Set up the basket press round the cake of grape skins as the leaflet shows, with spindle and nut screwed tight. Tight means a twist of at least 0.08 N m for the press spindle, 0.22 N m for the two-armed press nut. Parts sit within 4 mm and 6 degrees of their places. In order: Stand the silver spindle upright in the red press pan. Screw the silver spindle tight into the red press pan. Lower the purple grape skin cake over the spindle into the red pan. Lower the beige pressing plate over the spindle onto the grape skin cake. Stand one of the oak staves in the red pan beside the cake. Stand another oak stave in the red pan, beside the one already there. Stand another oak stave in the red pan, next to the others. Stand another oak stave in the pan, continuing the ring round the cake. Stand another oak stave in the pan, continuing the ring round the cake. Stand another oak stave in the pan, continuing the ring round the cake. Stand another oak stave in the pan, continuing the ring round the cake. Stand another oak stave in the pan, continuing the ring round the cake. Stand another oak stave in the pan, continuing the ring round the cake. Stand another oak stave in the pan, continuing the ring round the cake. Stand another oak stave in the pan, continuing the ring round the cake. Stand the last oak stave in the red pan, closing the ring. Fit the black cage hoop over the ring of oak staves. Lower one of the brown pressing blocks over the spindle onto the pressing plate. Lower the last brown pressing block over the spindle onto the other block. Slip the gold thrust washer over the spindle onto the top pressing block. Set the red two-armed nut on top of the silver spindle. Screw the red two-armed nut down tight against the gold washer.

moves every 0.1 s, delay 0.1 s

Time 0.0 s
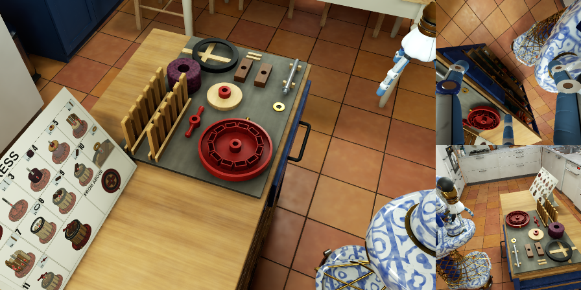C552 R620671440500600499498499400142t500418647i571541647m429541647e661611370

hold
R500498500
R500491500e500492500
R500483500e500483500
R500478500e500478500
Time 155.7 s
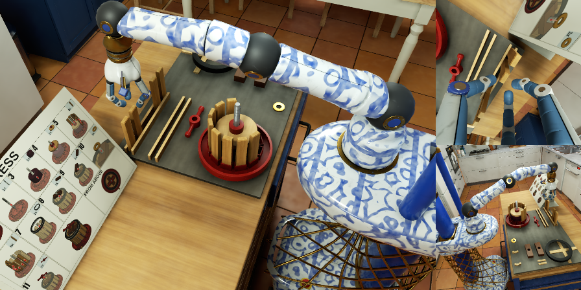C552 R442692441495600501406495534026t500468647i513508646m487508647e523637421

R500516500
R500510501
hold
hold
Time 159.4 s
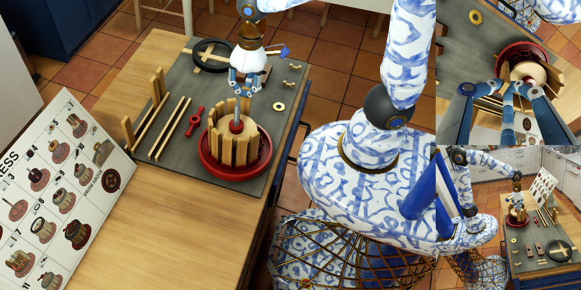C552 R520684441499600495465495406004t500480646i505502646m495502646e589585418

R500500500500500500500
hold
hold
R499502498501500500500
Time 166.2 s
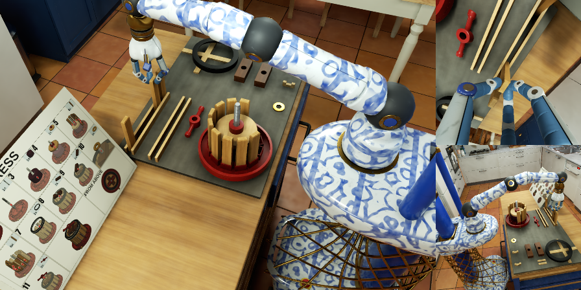C552 R453697471499600500406499534006t500479646i506502647m495502647e526636434

R500482501
R503479499
R515479491500498500500
R529480483500495500500e520450464
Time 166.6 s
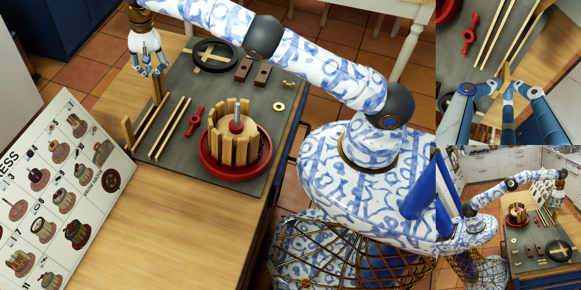C552 R454689471499600500406499534005t500480646i505502646m495502647e528630433

R543484480500489500500
R553491482500482500500
R559496484501478499500
R559497485501477499500
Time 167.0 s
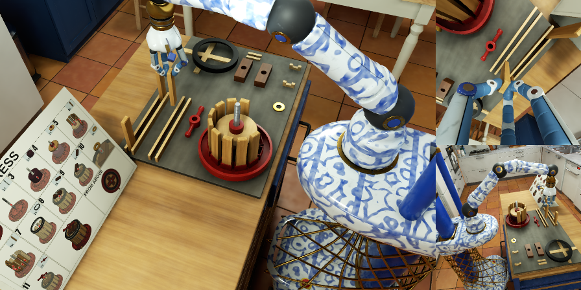C552 R474684463498600500401498514004t500480646i505502646m495502647e545606419

R558497485500476499500
R558497485500476499500
R559497485500476498500
R559497485500477498500
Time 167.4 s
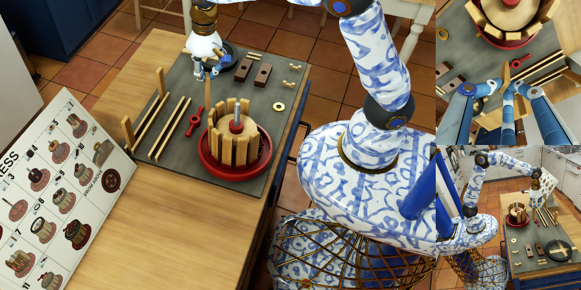C552 R499683456497600499402497479004t500480646i505502646m496502647e569591417

R558498483501477499500
R556498480501477499500
R544499474500479499500
R529501468500482499500
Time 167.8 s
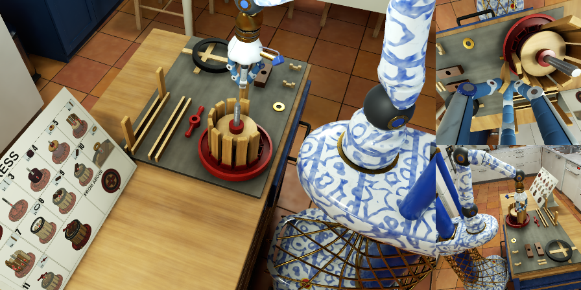C552 R524683448497600499415497447004t500480646i505502646m496502647e595585419

R511502471500489499500
R496502479
R492501488
R496500496
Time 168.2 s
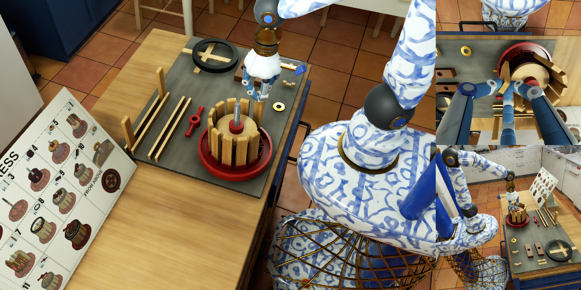C552 R527684437498600499423498436004t500480646i505502646m496502647e599584419

hold
hold
R498503499499500499500
R497506498
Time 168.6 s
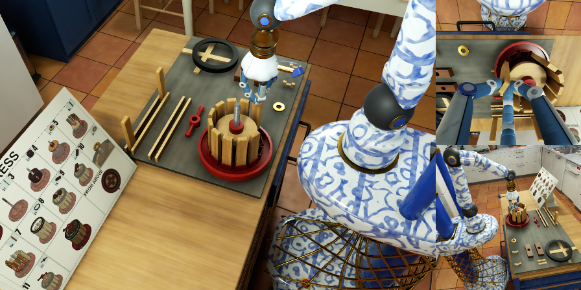C552 R527684437498600498423498437004t500480646i505502646m496502647e597585419

R498507498
R500507499
R500509500
R500511501
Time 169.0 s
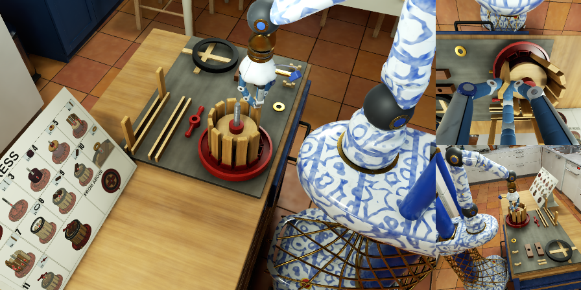C552 R526687436499600498423498437004t500480646i505502646m496502647e595585418

R500512500500501500500
R500511500
R500506500
hold
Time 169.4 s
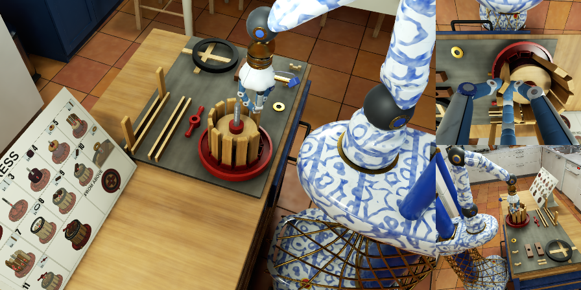C552 R526692436499600498422498437004t500480646i505502646m496502647e592585418

hold
Rt500505497i484492488m516492488
R500500500t500488499i506505500m494504500
Rt500490498
Rt500490498i507506501m494505500
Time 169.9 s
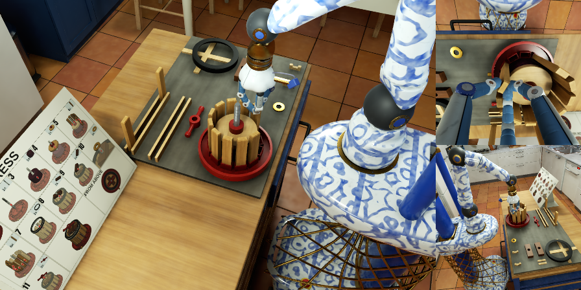C552 R526692436499600498422498437011t500474645i507503646m494502646e592585418

Rt500494501m494504501
Rt500498502
hold
Rt500502501m499501500
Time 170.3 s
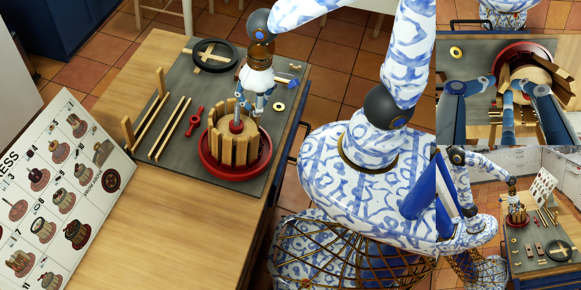C552 R526692436499600498422498437026t500467646i513507647m487507647e592585418

Rt500501501
hold
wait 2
R500491500
R500479500
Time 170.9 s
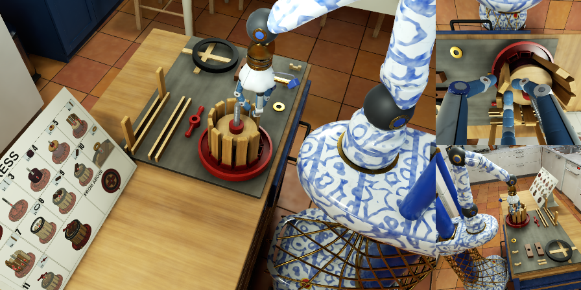C552 R526691436499600498422498437026t500468647i513507647m487508647e593585418

R499465500
R495456500500501500500
R480457499500507500500
R464465498501512500500
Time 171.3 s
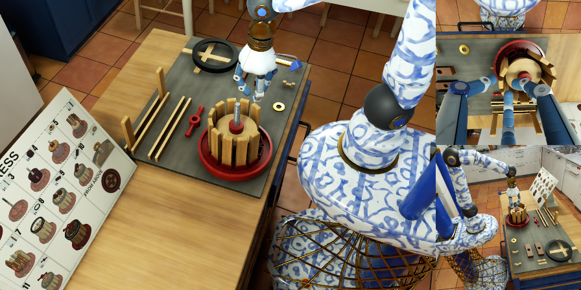C552 R522673436498600498420497441026t500468647i513507647m487508647e598584419

R449482497500517500500
R441497496500520501500
R438504496500521502500e442514484
R437506496500522502500
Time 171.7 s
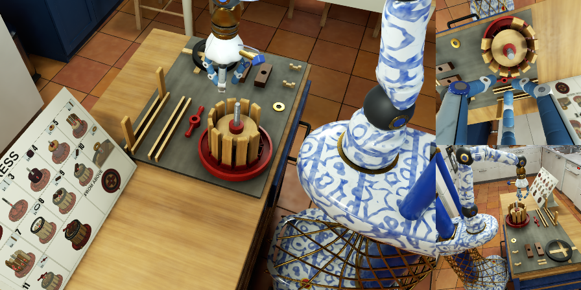C552 R498669435498600499406498466026t500468647i513507647m487508647e576588413

R437506496500521503500
R436507497500521503500
R437507498500522503500
R437509497500522503500
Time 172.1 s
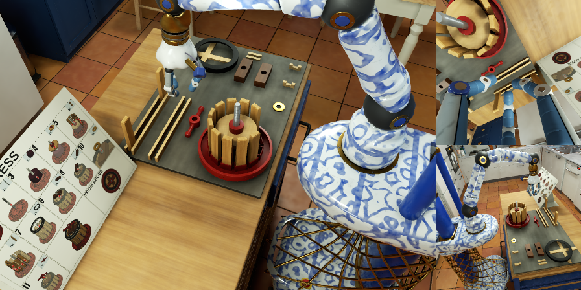C552 R471671433496600501400496497026t500468647i513507647m487508647e551601409

R440515497499520503500
R444522498499518504500
R452529498499516503500
R461534498499513503500
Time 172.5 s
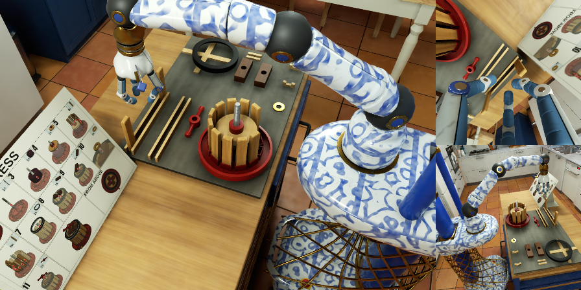C552 R447680431494600502403494525026t500468647i513507647m487508647e530623413

R472530499500509503500
R482522500500506502500
R492512500
R497504500
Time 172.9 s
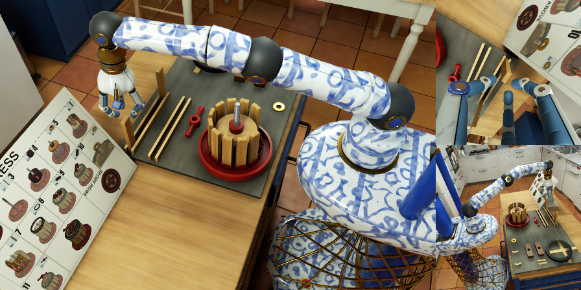C552 R439690431493600503406492534026t500468647i513507647m487508647e523636416

hold
hold
hold
hold
R499508501500500501500
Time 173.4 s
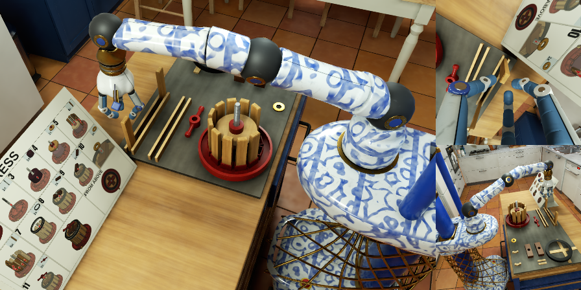C552 R439689431492600503406491534026t500468647i513507647m487508647e524636416

R498516502
R499518501
R499517500
R500510500
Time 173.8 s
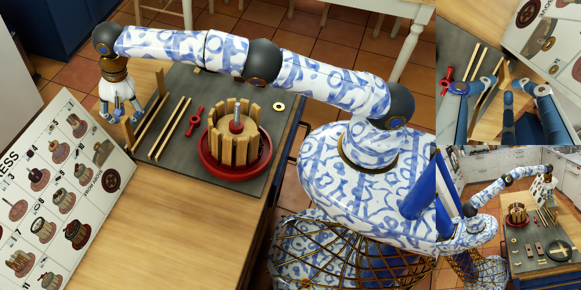C552 R438697431491600503406491534026t500468647i513507647m487508647e524636415

hold
hold
hold
R500500500t500503500i497498500m503498500
Rt500505500i495497500m505497500
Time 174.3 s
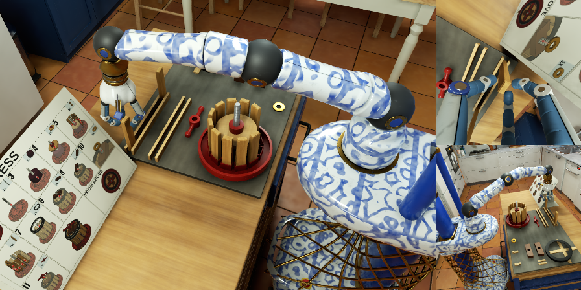C552 R438698431491600503406491534025t500469647i513507647m487508647e524636415

Rt500505500
Rt500505500i495497500m505497500
Rt500505500i495497500m505497500
Rt500505500i495497500m505497500
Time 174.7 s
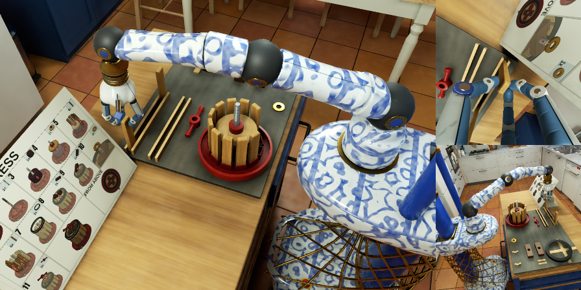C552 R438698431491600503406491534012t500475647i507504647m493504647e524636415

Rt500505500i496498499
Rt500501500m503499499
Rt500509496i485492491m514492491
R500499500t500519490i475486480m525486480
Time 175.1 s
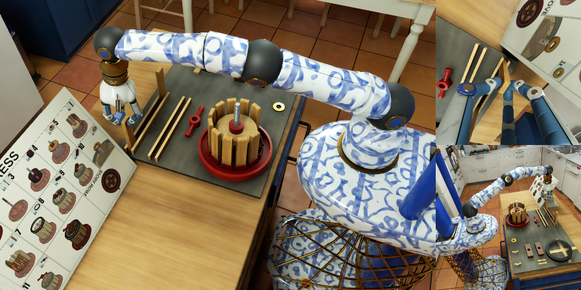C552 R438698431491600503406491534008t500478647i506503648m494503648e524636415

R500494500t500525486i468482471m532482471
R500488500
R500482501t500524487
R503479501
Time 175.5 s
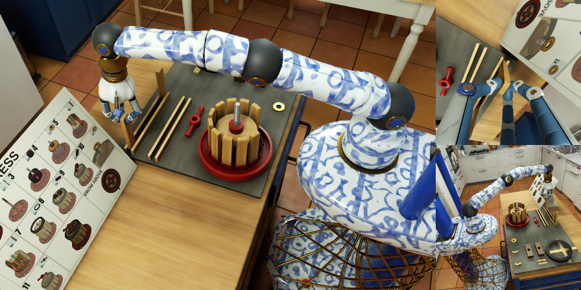C552 R438693432491600503406490534005t500480645i505502647m495502647e524636416

R516479500
R532480501500499500500e528449478
R545484506500496500500
R550491513500494499500
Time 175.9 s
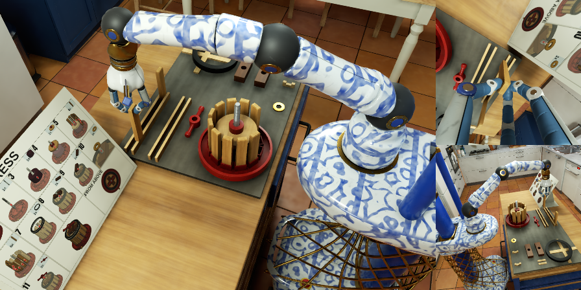C552 R450685433490599503406490531004t500480645i505502647m495502647e534618410

R553496517501493499500
R553498518501492499500
R553498518500492498500
R552498519500492498500
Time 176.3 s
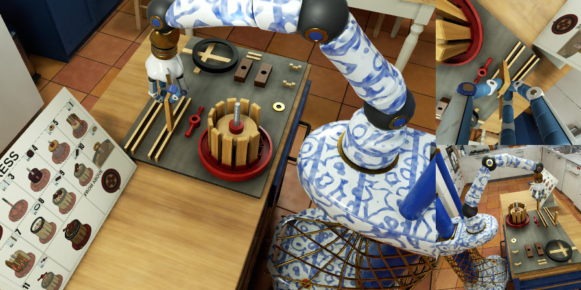C552 R473684440490600501403490521004t500480645i505502647m495502647e552601410

R553497520501492498500
R553497519501492498500
R552498519500493498500
R552498519500492499500
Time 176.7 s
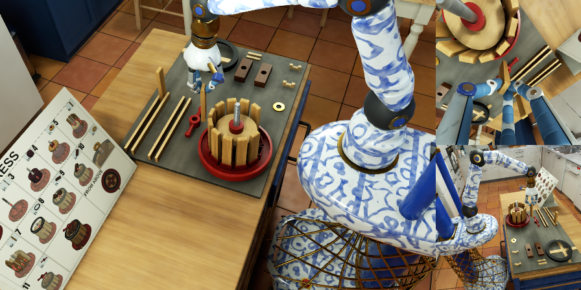C552 R496683449491600500401491509004t500480645i505502647m495502647e569591414

R554498514501492499500
R555498507501492498500
R553498496500492498500
R550498485500492498500
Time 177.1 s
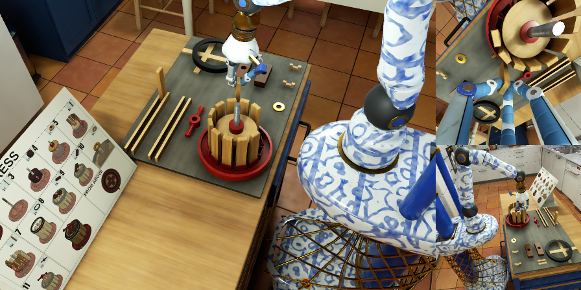C552 R519683451491600499400491497004t500480645i505502647m495502647e590585419

R545498472500492498500
R535499463500493499500e550502511
R518501460500494499500
R503502463500495499500
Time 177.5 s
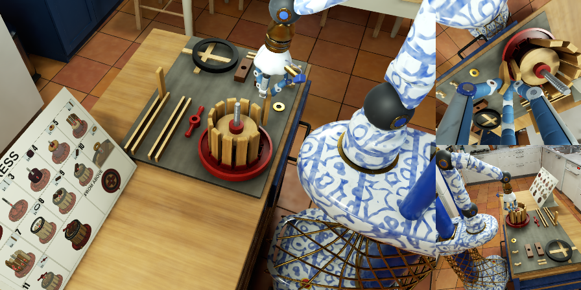C552 R534683436492600499401492486004t500480645i505502647m495502647e611585423

R490502475
R485502487499499499500
R490501495
R496500499
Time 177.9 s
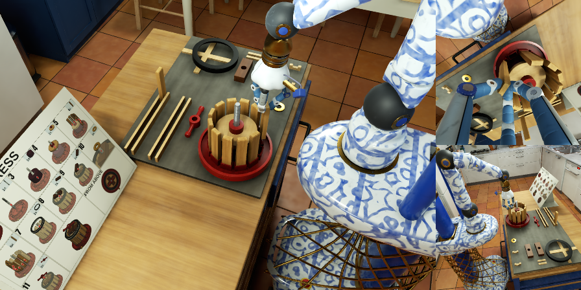C552 R530684429493600499402493483004t500480645i505502647m495502647e607585422

hold
hold
R498503500499499500500
R497507500498499500500
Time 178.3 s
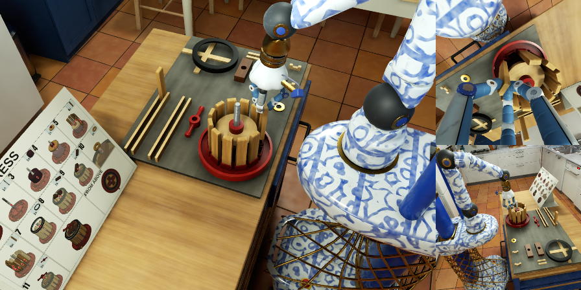C552 R530685429493600498402493483004t500480645i505502647m495502647e606585421

R497508500
R499508500
R500510500
R500511500
